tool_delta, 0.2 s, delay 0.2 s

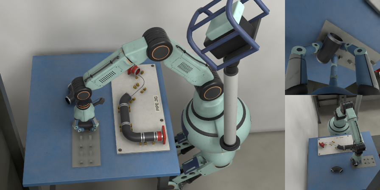R -191 1561 1136, 0 100 0, 10 0 -99, 42, tips 0 -37 147, 24 15 147, -15 15 144. Camera 2453, 3 76 65, 100 -4 0

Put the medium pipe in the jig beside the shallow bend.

R498499481500499500481t500516495i484486491m502487497
